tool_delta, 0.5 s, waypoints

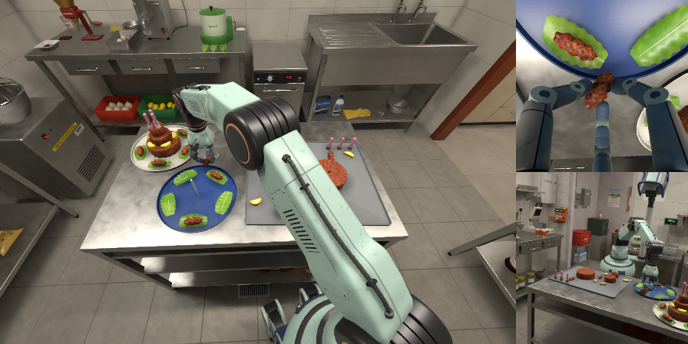R -197 575 526, 1 100 0, -84 1 55, 26, tips 0 -22 147, 17 10 147, -17 11 146. Base. Head -20 52. Camera 1497, 0 78 62, 100 0 0

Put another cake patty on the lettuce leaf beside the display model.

R587544509499500534485t500504499i498496499m502497499 B500500500
